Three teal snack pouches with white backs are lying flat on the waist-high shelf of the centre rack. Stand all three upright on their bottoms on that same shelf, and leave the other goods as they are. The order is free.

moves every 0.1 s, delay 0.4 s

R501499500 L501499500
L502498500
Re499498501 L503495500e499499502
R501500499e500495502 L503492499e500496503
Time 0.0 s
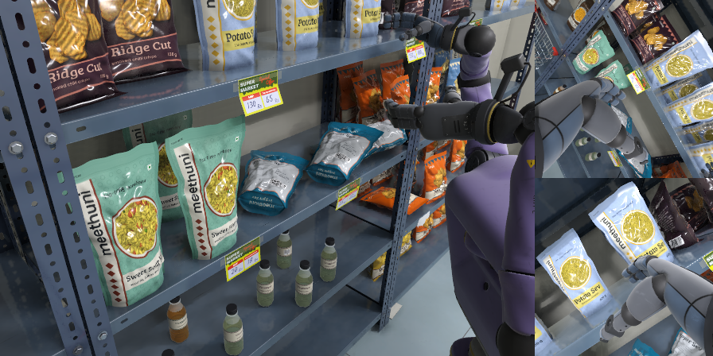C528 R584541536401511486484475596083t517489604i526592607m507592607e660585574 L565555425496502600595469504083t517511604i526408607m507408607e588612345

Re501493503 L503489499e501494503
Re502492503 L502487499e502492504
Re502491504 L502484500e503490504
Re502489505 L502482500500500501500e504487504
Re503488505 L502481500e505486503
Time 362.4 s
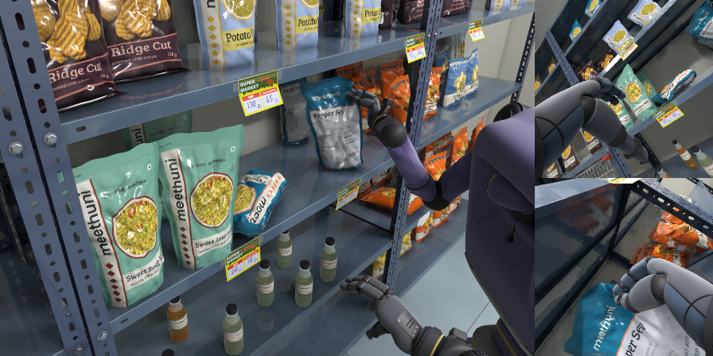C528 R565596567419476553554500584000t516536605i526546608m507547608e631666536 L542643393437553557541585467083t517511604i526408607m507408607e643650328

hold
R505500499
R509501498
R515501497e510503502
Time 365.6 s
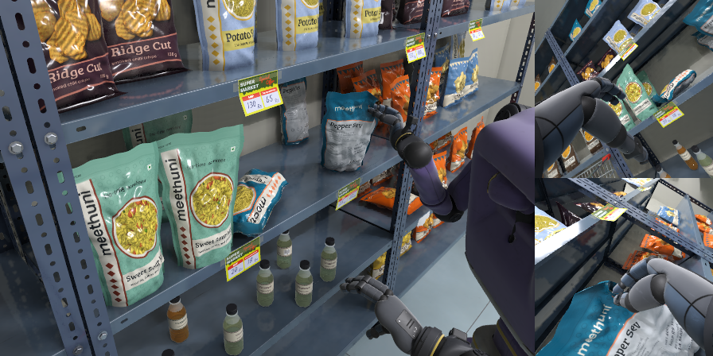C528 R577601547420476555557500582000t518534606i526547608m507547608e638671527 L542643393437553557541585467083t517511604i526408607m507408607e643650328

hold
hold
hold
hold
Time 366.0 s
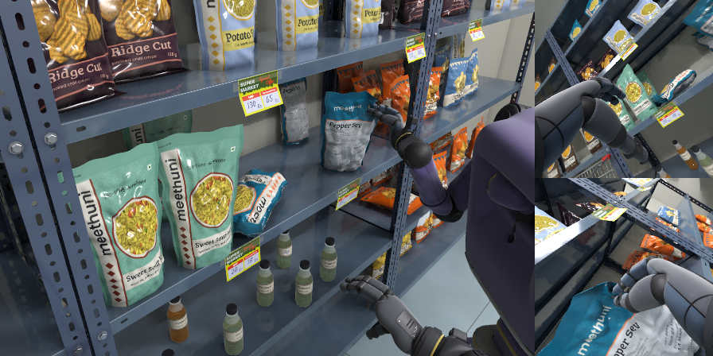C528 R577601547420476556557500582000t516533606i526546608m507546608e638671527 L542643393437553557541585467083t517511604i526408607m507408607e643650328

hold
hold
hold
hold
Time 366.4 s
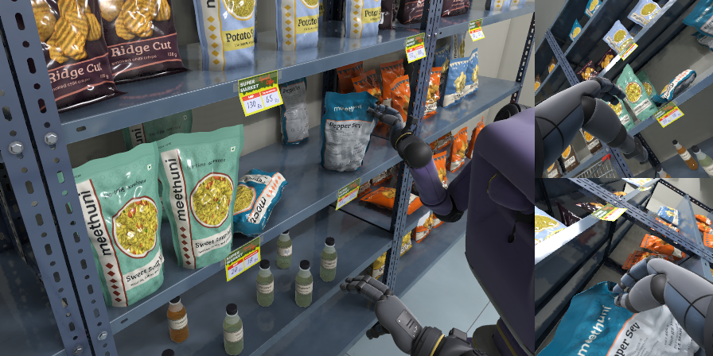C528 R577601547420476556557500582000t516534606i526546608m507547608e638671527 L542643393437553557541585467083t517511604i526408607m507408607e643650328

hold
hold
hold
hold
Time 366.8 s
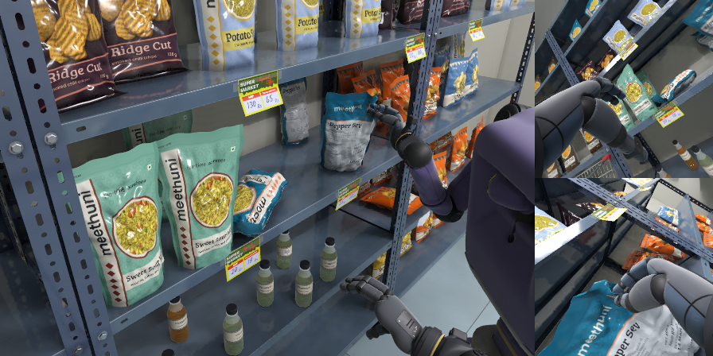C528 R577601547420476555557500582000t516534606i526547608m507547608e638671527 L542643393437553557541585467083t517511604i526408607m507408607e643650328

hold
hold
hold
hold
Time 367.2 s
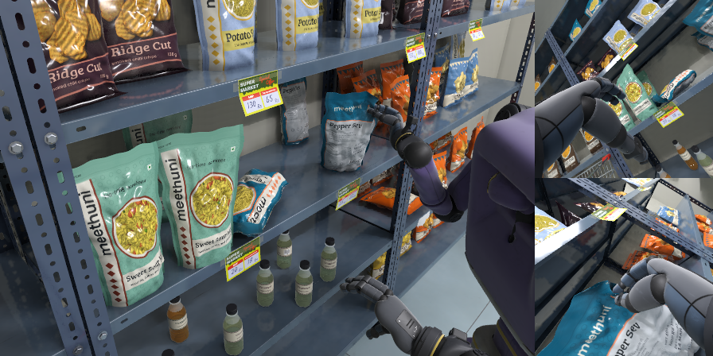C528 R577601547420476556557500582000t516535606i526547608m507547608e638671527 L542643393437553557541585467083t517511604i526408607m507408607e643650328

hold
hold
hold
hold
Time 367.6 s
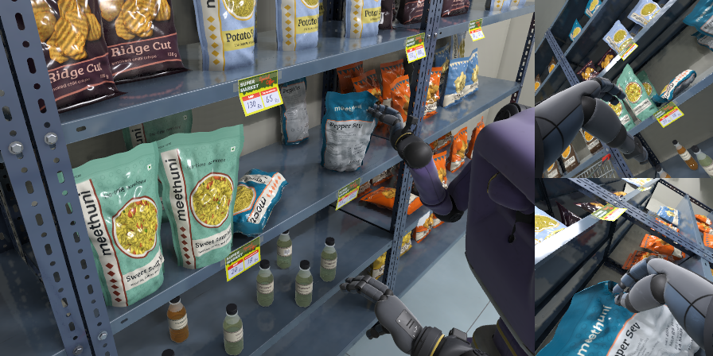C528 R577601547420476556557500582000t516535606i526546608m507547608e638671527 L542643393437553557541585467083t517511604i526408607m507408607e643650328

hold
hold
hold
hold
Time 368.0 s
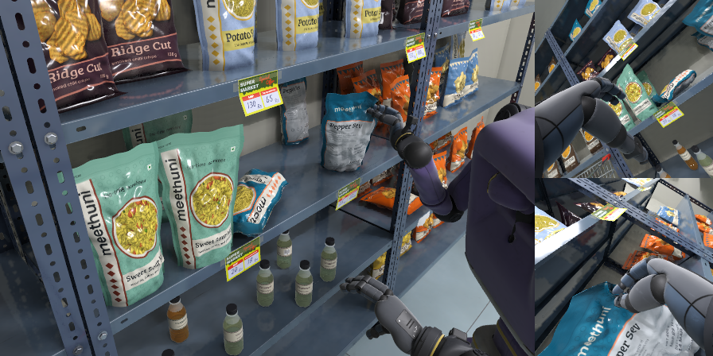C528 R577601547420476556557500582000t516533606i526545607m507545607e638671527 L542643393437553557541585467083t517511604i526408607m507408607e643650328

hold
hold
hold
hold
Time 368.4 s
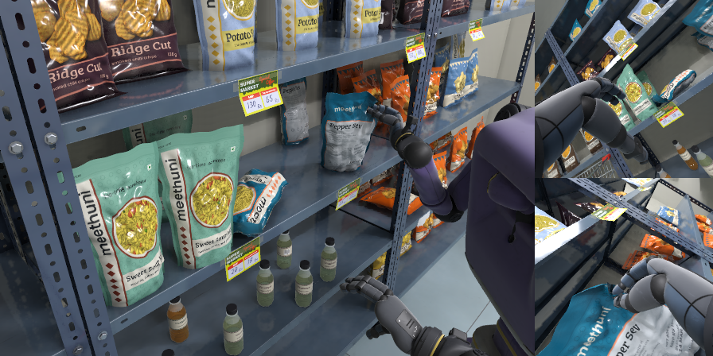C528 R577601547420476556557500582000t516532607i526544607m507544607e638671527 L542643393437553557541585467083t517511604i526408607m507408607e643650328

hold
Rt504531485
hold
hold
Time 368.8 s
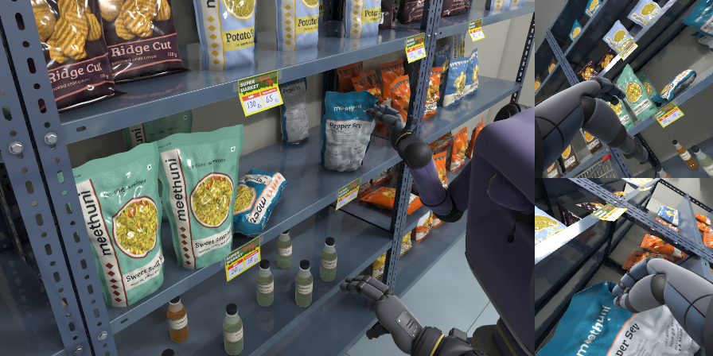C528 R577601547420476556557500582000t516532607i526544607m507544607e638671527 L542643393437553557541585467083t517511604i526408607m507408607e643650328

hold
hold
hold
hold
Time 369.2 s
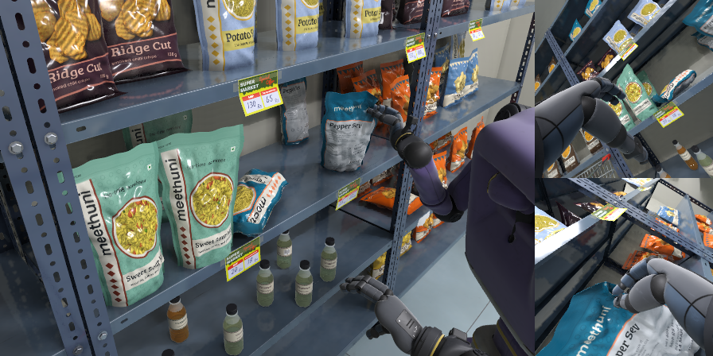C528 R577601547420476555557500582000t516531607i526543607m507544607e638671527 L542643393437553557541585467083t517511604i526408607m507408607e643650328

R501499502
R501499505500499500500
R501498508500498500500
R500497512500497500500
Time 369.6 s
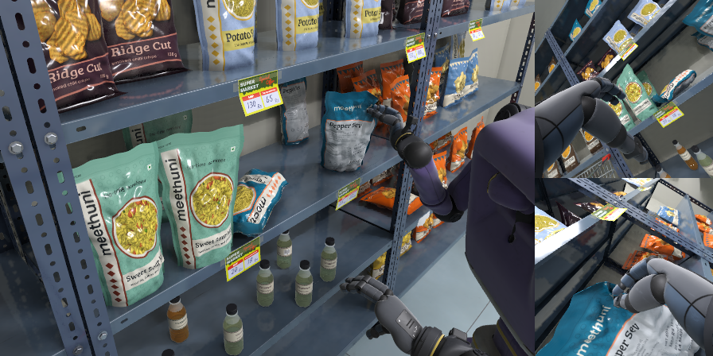C528 R577601547420476555557500582000t516532607i526544607m507544607e638671527 L542643393437553557541585467083t517511604i526408607m507408607e643650328

R500497514500497500500
R500497516499496499500
R500497517499496499500
R500497518500496499500
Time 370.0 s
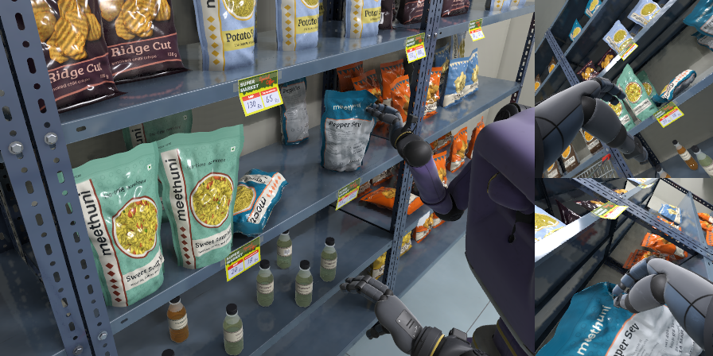C528 R577601549419476554556500583000t516532607i526544607m507544607e639671528 L542643393437553557541585467083t517511604i526408607m507408607e643650328

R500497518500496499500
R500497517499496500500e506496516
R499497514499496500500e505496515
R500498512500497499500e504498510
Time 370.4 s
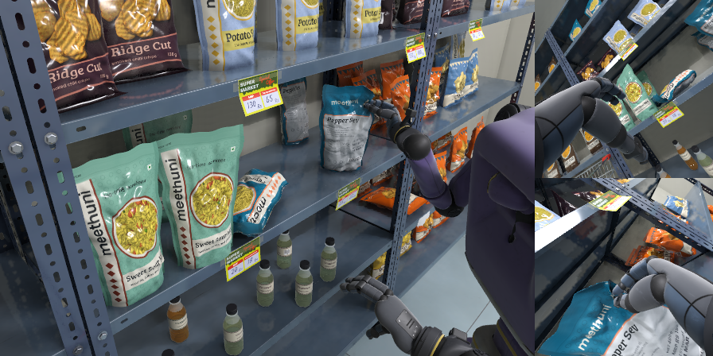C528 R576600556416477549551500586000t516532607i526544607m507544607e641670533 L542643393437553557541585467083t517511604i526408607m507408607e643650328

R501498509500498499500e503499506
R501498506
R501499503500499500500
hold
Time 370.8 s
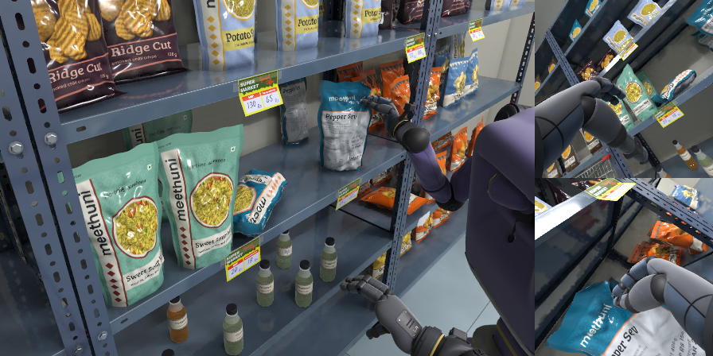C528 R576599563413477544545500589000t516532607i526543607m507543607e644669539 L542643393437553557541585467083t517511604i526408607m507408607e643650328

hold
hold
hold
hold
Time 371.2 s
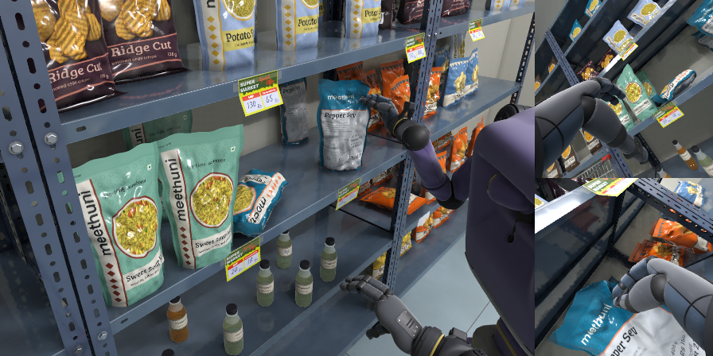C528 R576599565412478543544500590000t516532607i526543607m507544607e645669541 L542642393437553557541585467083t517511604i526408607m507408607e643650328

hold
hold
hold
hold
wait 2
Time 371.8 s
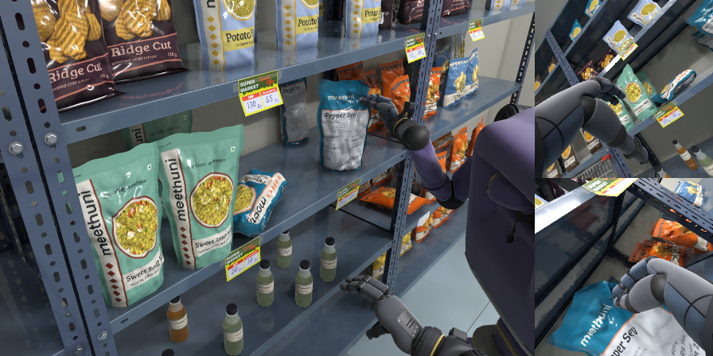C528 R576599565412478543544500590000t516531607i526543607m507544607e645669541 L542643393437553557541585467083t517511604i526408607m507408607e643650328

Ri500482489
Rm500490495
hold
R501499501
R500499503
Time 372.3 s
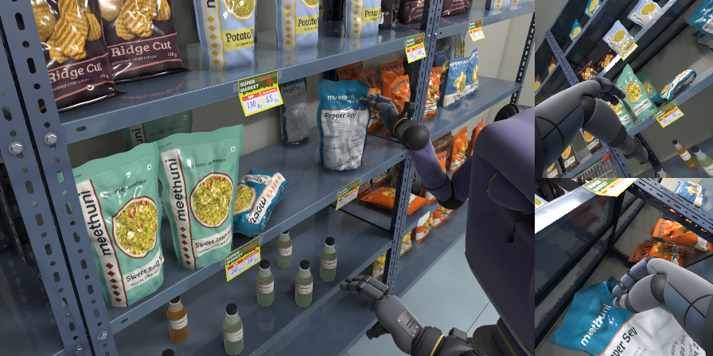C528 R576599565412478543544500590000t516531607i526543606m507543606e645669541 L542643393437553557541585467083t517511604i526408607m507408607e643650328

R500499505
R500499506
R500499506
R500499506
R500500505
hold
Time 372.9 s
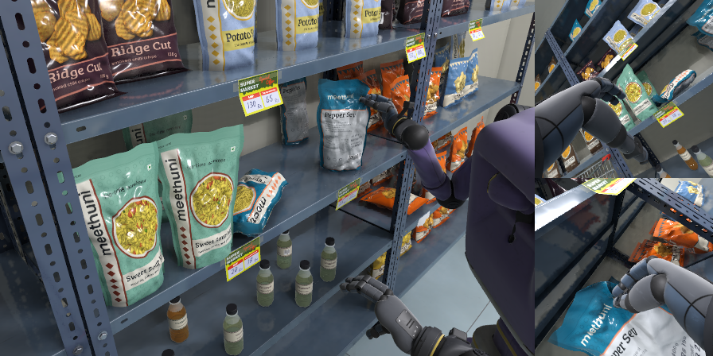C528 R575599566412477543544500590000t516531607i526543606m507543606e645668542 L542643393437553557541585467083t517511604i526408607m507408607e643650328

hold
hold
hold
R501498501t504531485i500484490
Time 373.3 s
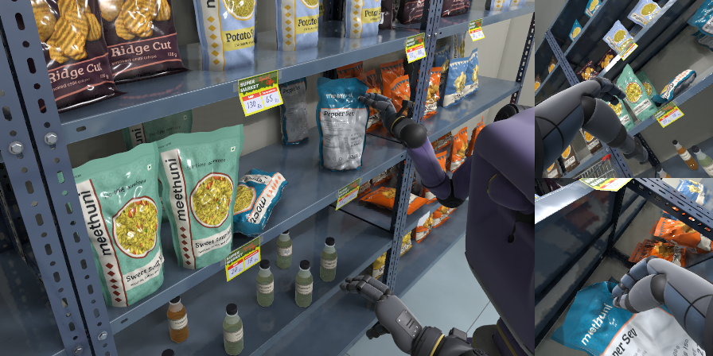C528 R575599568412477543544500590000t517531607i526543606m507543606e646668543 L542643393437553557541585467083t517511604i526408607m507408607e643650328

R500498501t502521490i500492494m500497497
Rt501504497i500506499m500508500
Rt500493499i500515501m500513501
R501498500t500490499i500515501m500515501
R500498501t500488500i500513501m500512501
Rt500494500i500509500m500504500
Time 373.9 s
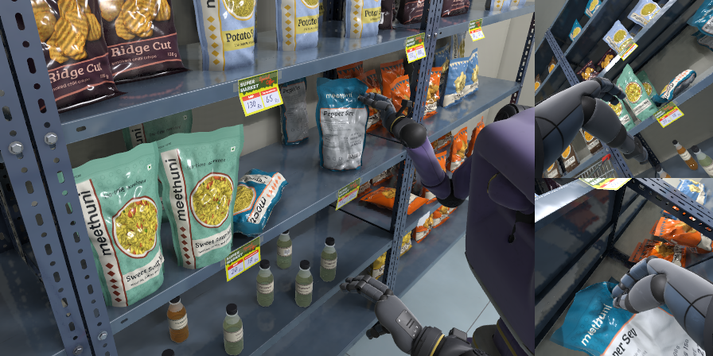C528 R575599569412478543544500590000t517530607i526542606m507542606e646668543 L542643393437553557541585467083t517511604i526408607m507408607e643650328

hold
R501498501
R500498501t500503500i500501500m500499500
Rt500507499i500497499m500498499
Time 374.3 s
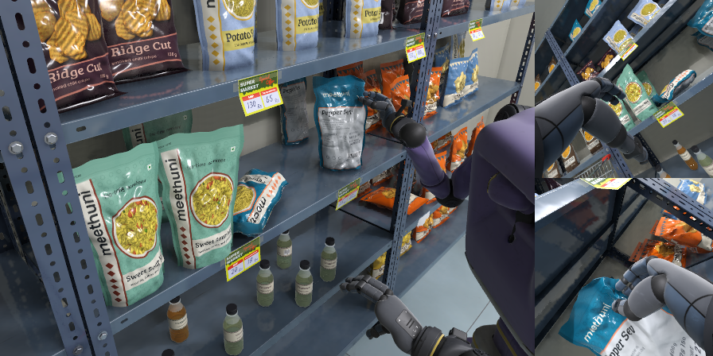C528 R574598569412478543544500590019t517523605i526558607m507558607e645668543 L542643393437553557541585467083t517511604i526408607m507408607e643650328

Rt500511498i500494498m500496499
Rt500512498i500492498m500495499
Rt500508498
hold
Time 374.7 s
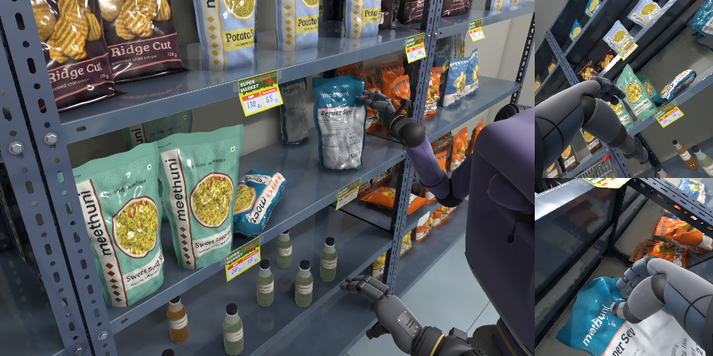C528 R574598569412478543544500590025t517521606i526561607m507561607e645668543 L542643393437553557541585467083t517511604i526408607m507408607e643650328

Rt500501500i500498500
Rt500498501i500499500
hold
Rt500498501
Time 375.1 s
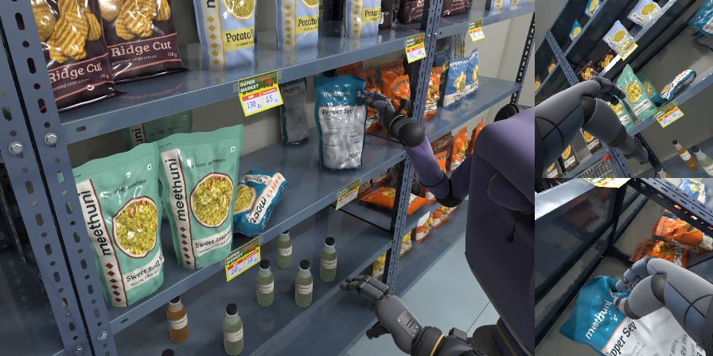C528 R574598569412478543544500590009t517531604i526556605m507556605e645668543 L542643393437553557541585467083t517511604i526408607m507408607e643650328

Ri500500501
Rt500499500
Rm500500501
hold
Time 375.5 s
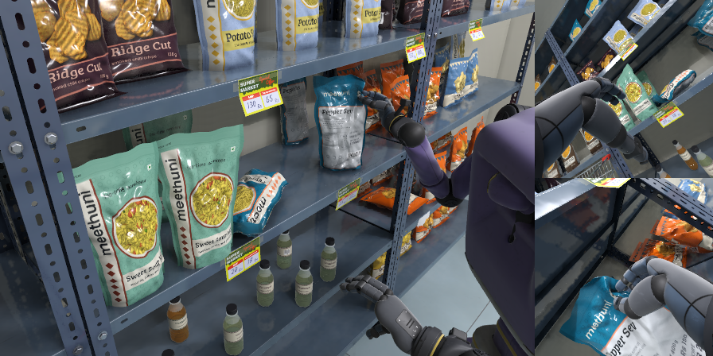C528 R574598569412478543544500590010t517530605i526555606m507555606e645668543 L542643393437553557541585467083t517511604i526408607m507408607e643650328

hold
hold
hold
hold
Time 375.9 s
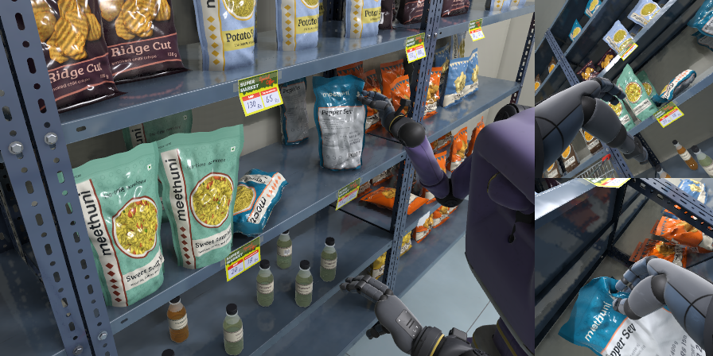C528 R574598569412478543544500590013t517527605i526556606m507556606e645668543 L542643393437553557541585467083t517511604i526408607m507408607e643650328

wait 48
R500499500t500500501
R499499499t500498501i500502500m500502500
R499499499t500492501i500506500m500507500
R499499499t500488500i500511500m500511500
Rt500488500i500510500m500510500
R499499500t500491499i500508499
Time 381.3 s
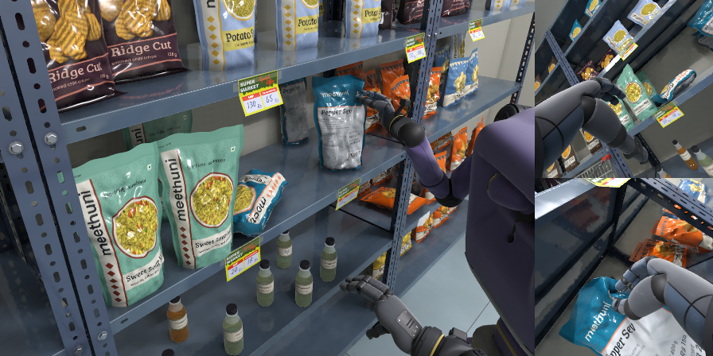C528 R574598569412478543544500590014t517527606i526556607m507556607e645668543 L542643393437553557541585467083t517511604i526408607m507408607e643650328

R499499500i500505499
Rt500498499
hold
R501499500m500499500
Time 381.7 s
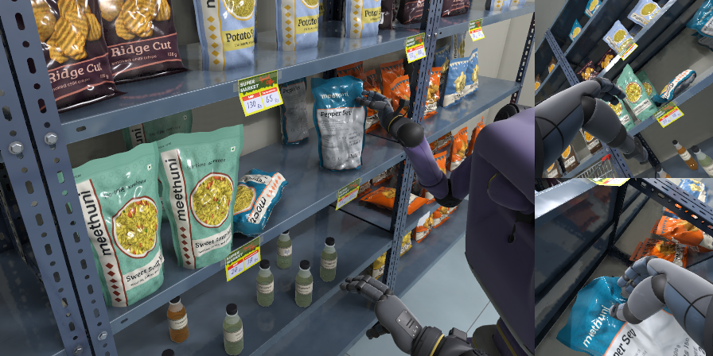C528 R573598568412478543544500590036t517515606i526567607m507567607e644668543 L542643393437553557541585467083t517511604i526408607m507408607e643650328

hold
hold
hold
Ri500501499
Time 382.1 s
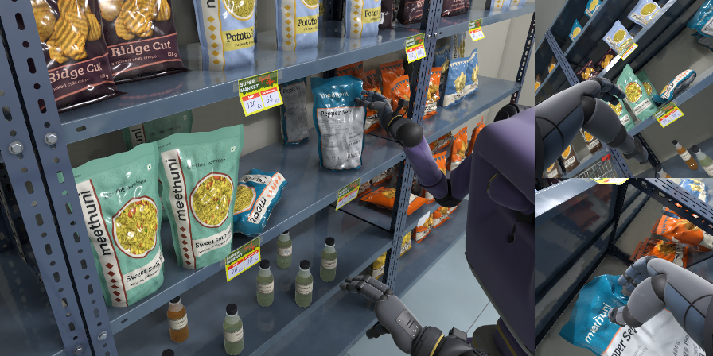C528 R572598568412478543544500590041t517512605i526569607m507569607e643668543 L542643393437553557541585467083t517511604i526408607m507408607e643650328

Ri500500499
Ri500500499
Ri500501500
Ri500500501
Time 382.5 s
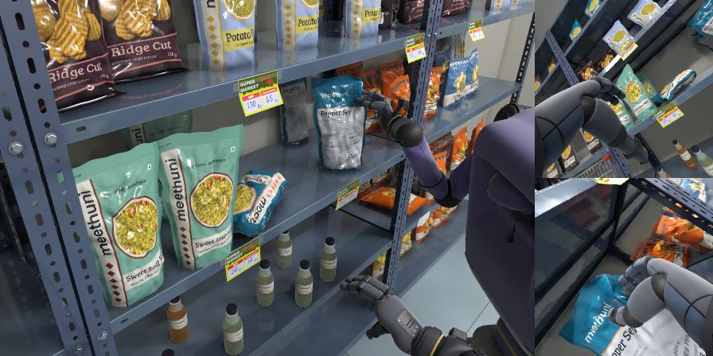C528 R572598568412478543544500590041t517512605i526569606m507569606e643668542 L542643393437553557541585467083t517511604i526408607m507408607e643650328

hold
hold
hold
hold
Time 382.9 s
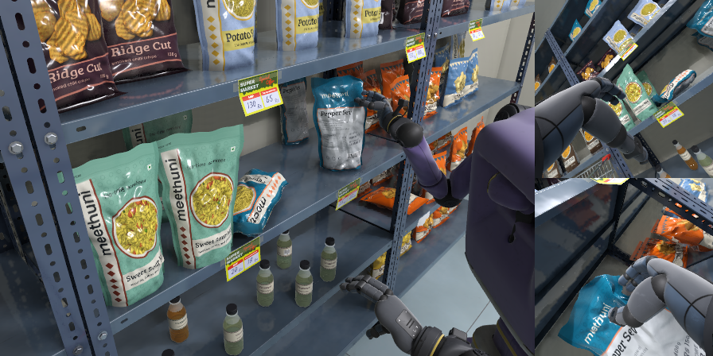C528 R572598568412478543544500590041t517512605i526569606m507569606e643668542 L542643393437553557541585467083t517511604i526408607m507408607e643650328

hold
hold
Ri500499500
hold
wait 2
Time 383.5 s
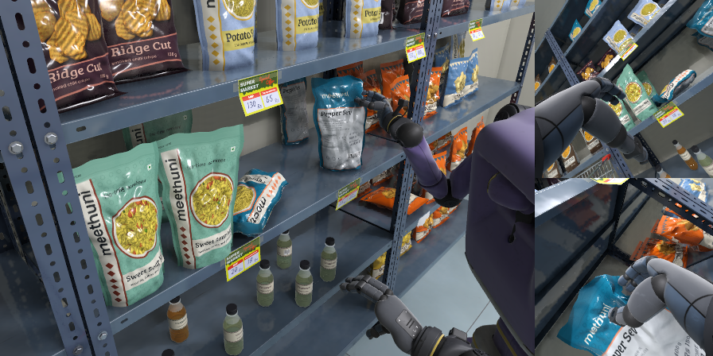C528 R572598568412478543544500590040t517512605i526568607m507568607e643668542 L542643393437553557541585467083t517511604i526408607m507408607e643650328

hold
hold
hold
Ri500500499
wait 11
Ri500499500
hold
hold
hold
hold
hold
Ri500500501
hold
hold
hold
hold
hold
Ri500500499
hold
hold
hold
hold
hold
hold
hold
hold
Ri500500501
hold
hold
hold
hold
hold
Ri500500499
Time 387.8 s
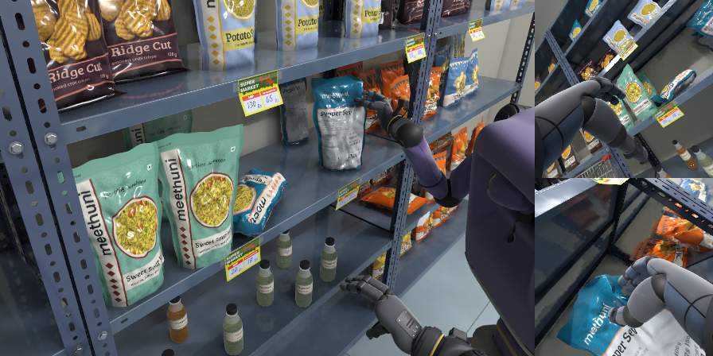C528 R572598568412478543544500590040t517512605i526568607m507568607e643668542 L542643393437553557541585467083t517511604i526408607m507408607e643650328

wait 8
R501499501t500495500i500506500m500505500
R502499502i500507500
Ri500507500
Ri500505500m500502500
Ri500504500e499498503
R501499501
hold
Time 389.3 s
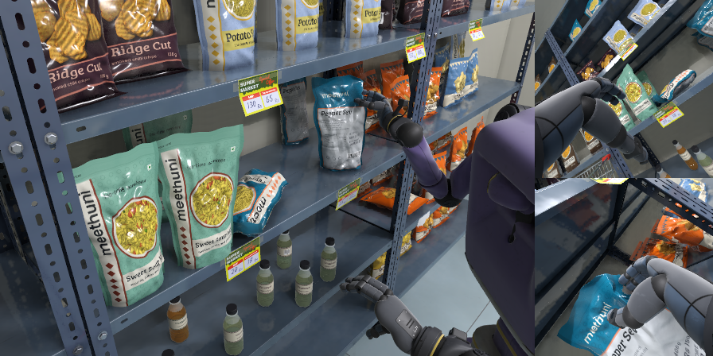C528 R573598569412478543544500590048t517509605i526573606m507573606e643668543 L542643393437553557541585467083t517511604i526408607m507408607e643650328

Ri500502500
Ri500501500
hold
hold
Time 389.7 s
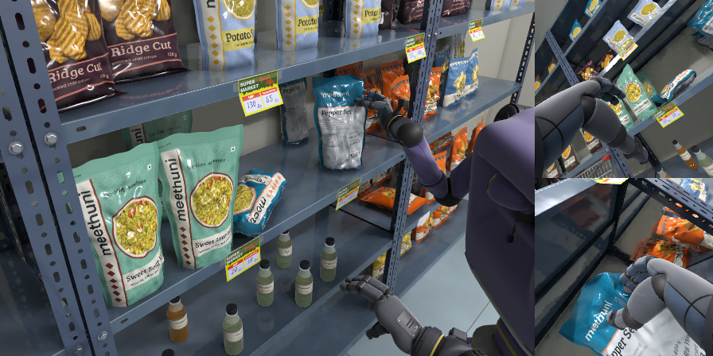C528 R573598569412478543544500590052t517507605i526575606m507575606e644667544 L542643393437553557541585467083t517511604i526408607m507408607e643650328

Ri500500501
hold
hold
hold
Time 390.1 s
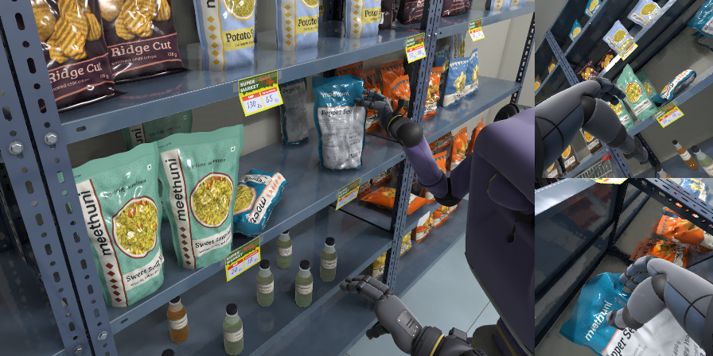C528 R573598569412478543544500590052t517507605i526575606m507575606e644667544 L542643393437553557541585467083t517511604i526408607m507408607e643650328

Ri500500501
Ri500499500
hold
hold
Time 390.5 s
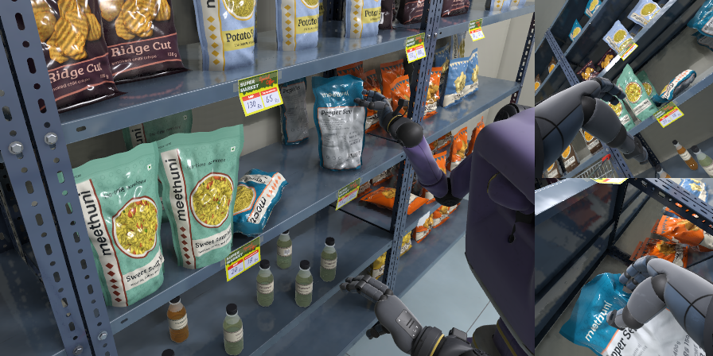C528 R573598569412478543544500590052t517507605i526574607m507574607e644667544 L542643393437553557541585467083t517511604i526408607m507408607e643650328

hold
hold
hold
hold
hold
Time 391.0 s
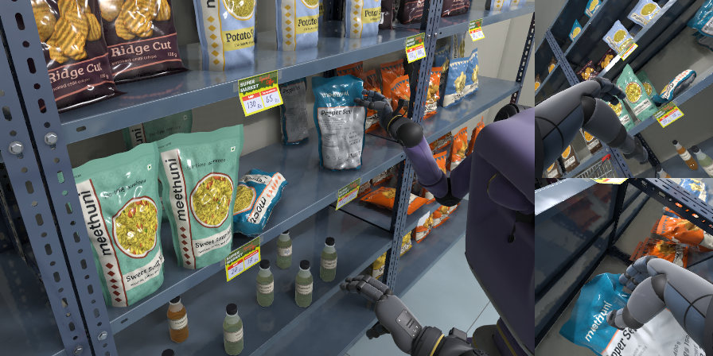C528 R573598569412478543544500590051t517507605i526574607m507574607e644667544 L542643393437553557541585467083t517511604i526408607m507408607e643650328

hold
hold
hold
hold
hold
hold
hold
hold
hold
hold
hold
hold
hold
hold
Ri500499500
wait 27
Ri500500501
hold
R501499501
R500499503
R500499504
R500498504i500499500
R500498503
R500499503
R500499503
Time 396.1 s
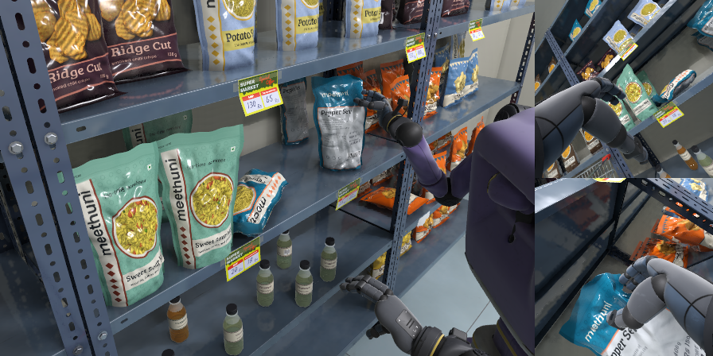C528 R572598570412478543544500590051t517507605i526574607m507574607e644667544 L542643393437553557541585467083t517511604i526408607m507408607e643650328

R500499503
R500499502i500501500
hold
hold
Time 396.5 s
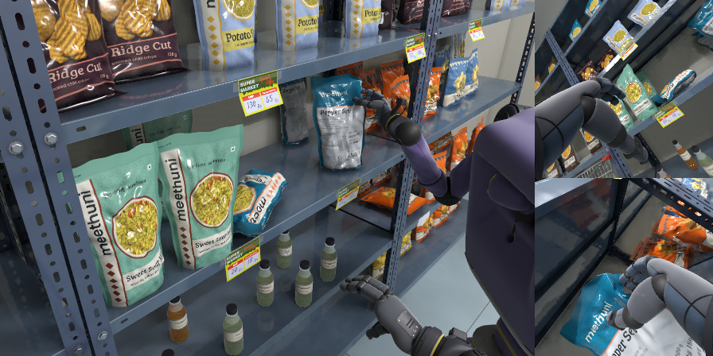C528 R572598571412478543544500590050t517507605i526573607m507573607e644667544 L542643393437553557541585467083t517511604i526408607m507408607e643650328

hold
hold
Ri500499500
hold
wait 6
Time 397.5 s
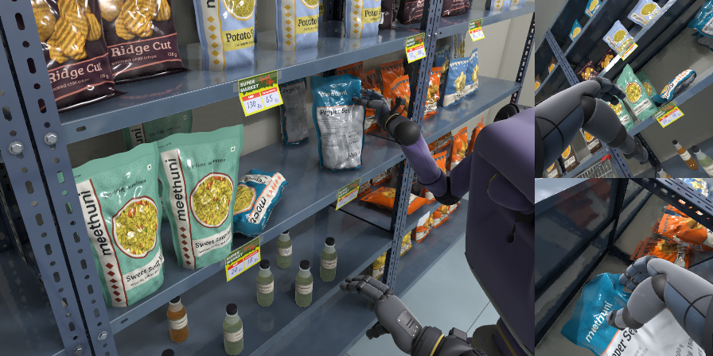C528 R572598572412478543544500590050t517507605i526573607m507573607e644667545 L542643393437553557541585467083t517511604i526408607m507408607e643650328

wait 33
Ri500499501
hold
hold
hold
hold
Ri500499500
hold
hold
hold
hold
hold
hold
hold
Ri500501500
hold
R501499502t500497500i500503500m500503500
R501499506i500503500
R501499506i500503500
R501499503i500502500
Ri500502500
hold
hold
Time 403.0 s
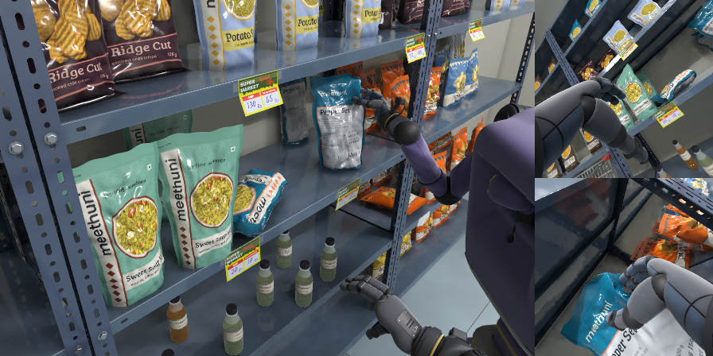C528 R572598573412478543544500590054t517506605i526575607m507575607e644667545 L542643393437553557541585467083t517511604i526408607m507408607e643650328

Ri500501500
hold
hold
hold
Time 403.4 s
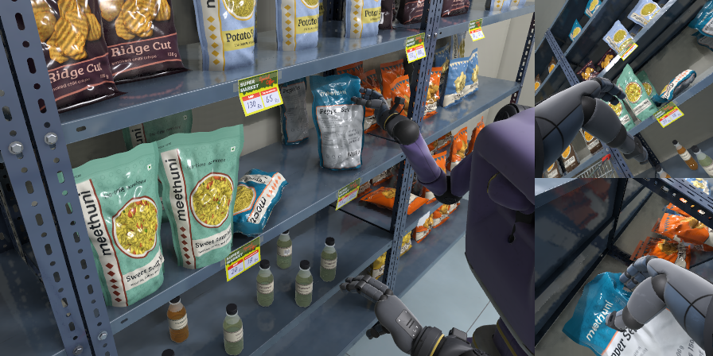C528 R571598574412478543544500590056t516504605i526577607m507577607e644667545 L542643393437553557541585467083t517511604i526408607m507408607e643650328

R501499501
Ri500501500
Ri500500499
Ri500499500
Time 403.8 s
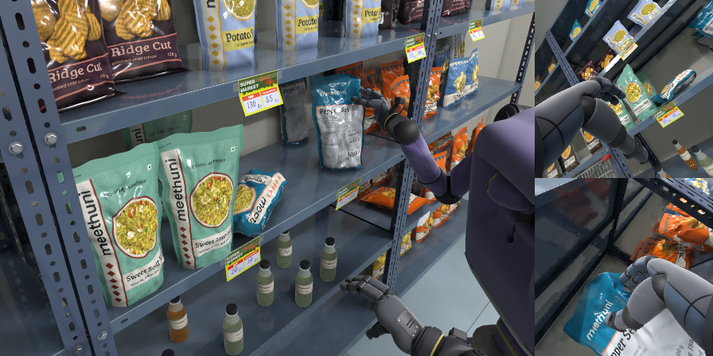C528 R571598574412478543544500590057t517504605i526577607m507577607e644667545 L542643393437553557541585467083t517511604i526408607m507408607e643650328

hold
hold
hold
hold
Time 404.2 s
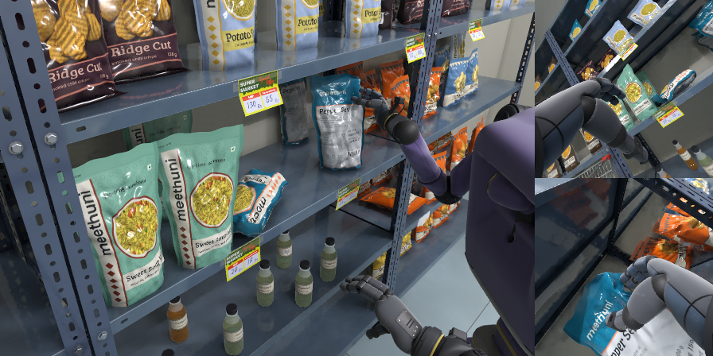C528 R571598574412478543544500590056t517504605i526576606m507576606e644666545 L542643393437553557541585467083t517511604i526408607m507408607e643650328

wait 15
R501498499500502500500t500504500i500498500m500498500
R501498499500504500500t500507500i500495500m500495500
R501499499500505500500
R501499499500506500500t500506500i500495500m500495500
R501498500500506501500t500504500i500495500m500495500e492498498
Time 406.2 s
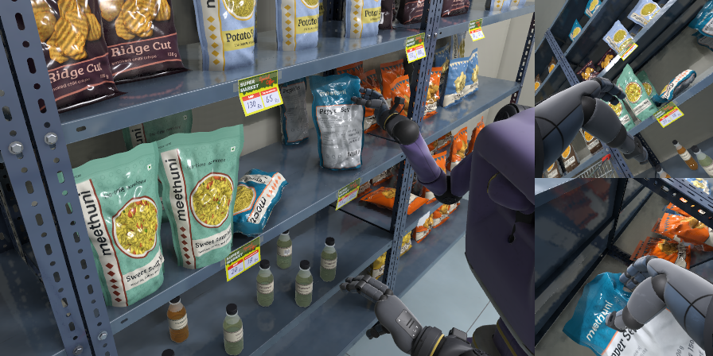C528 R571598574412478543544500590056t517504605i526576607m507576607e644666545 L542643393437553557541585467083t517511604i526408607m507408607e643650328

R502498500500505501500t500504500i500495500m500495500
R502499500500505500500i500495500m500495500
R502499500500505500500t500504501i500495500m500495500
R502499500i500495500m500495500
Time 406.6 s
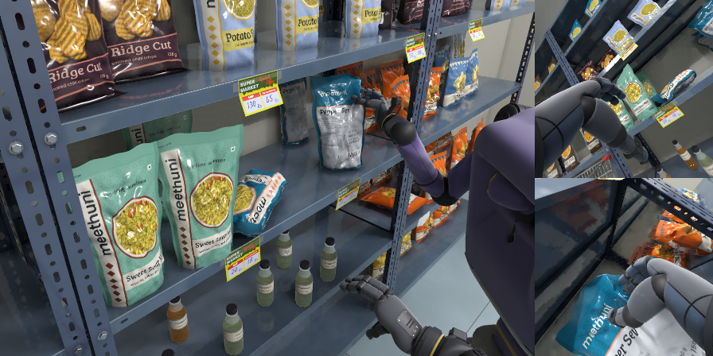C528 R571598573416478550551500586043t517511605i526571607m507571607e641667543 L542643393437553557541585467083t517511604i526408607m507408607e643650328

R503499500t500504500i500495500m500495500
R504499500t500504500i500495500m500495500
Rt500505500i500495500m500495500
R502499501i500495500m500495500
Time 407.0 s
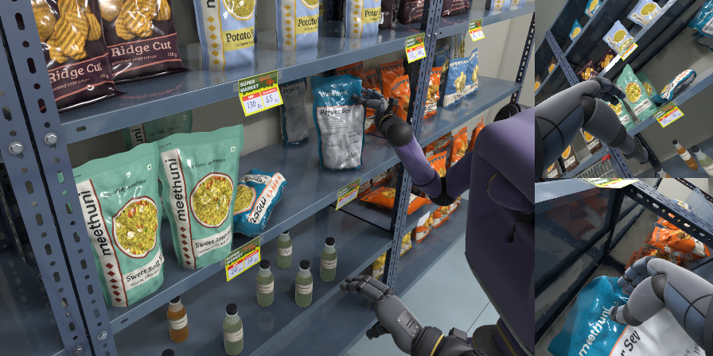C528 R572598573420477556557500582034t517515606i526565607m507565607e639666542 L542643393437553557541585467083t517511604i526408607m507408607e643650328

R503498502t500505500i500495500m500495500
R503498503t500505500i500495500m500495500
R502499504t500506500i500494500m500494500
R502499504t500506500i500494500m500494500
